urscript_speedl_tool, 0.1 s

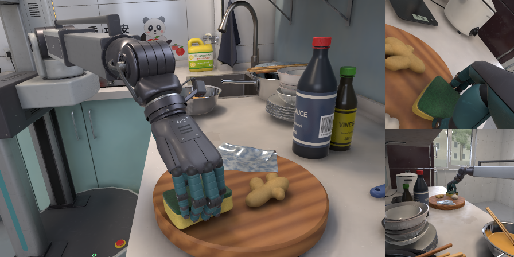R -1 259 357, 0 100 -1, 55 0 -84, 47, tips 16 12 123, 21 75 123, 4 73 123, -13 69 119, -27 69 107. Camera 1141, -2 36 93, 100 6 0

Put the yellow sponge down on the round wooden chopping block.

speedl(in_tool([-0.004, 0.003, 0.016, 0.00, 0.00, 0.00]), a=5)
rq_move(168)
set_thumb([0.000, 0.000, 0.000])
set_index([0.000, 0.000, 0.000])
set_middle([0.000, 0.000, 0.000])
set_ring([0.000, 0.000, 0.000])
set_little([0.000, 0.000, 0.000])
